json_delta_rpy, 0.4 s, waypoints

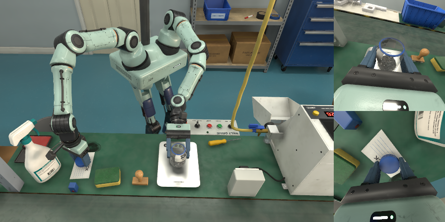R 249 -636 28, 0 0 -100, -94 -35 0, 52. L 541 -361 97, 66 -66 -35, -71 -71 0, 63. Camera 865 -725 796, -53 50 -69, 69 73 0

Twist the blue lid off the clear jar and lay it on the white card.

{"right": {"position": {"x": -0.7, "y": -0.7, "z": -11.0}, "rotation": {"roll": -0.2, "pitch": 0.0, "yaw": 0.0}, "grip": 0.45}, "left": {"position": {"x": 3.6, "y": -2.0, "z": -2.1}, "rotation": {"roll": -0.3, "pitch": -0.4, "yaw": 0.0}, "grip": 0.55}}
